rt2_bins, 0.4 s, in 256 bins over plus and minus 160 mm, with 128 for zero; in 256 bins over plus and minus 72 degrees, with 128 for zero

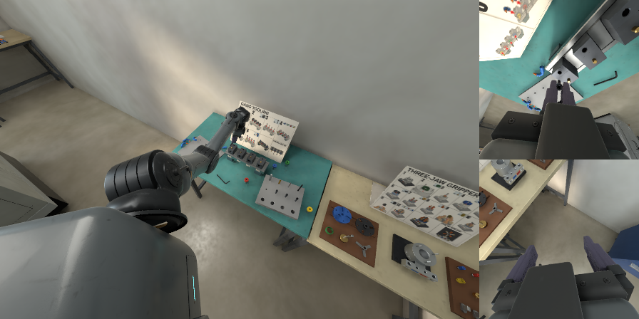R 532 -294 1105, 61 -11 -79, -4 -99 11, 94. L 308 743 1022, -24 6 -97, -25 -97 1, 12. Base. Head 76 56. Camera 177 69 1800, 14 55 -83, 97 -24 0

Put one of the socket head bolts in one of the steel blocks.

0 128 128 128 128 128 128 0 129 128 125 128 128 128 255 128 128 128 128 128
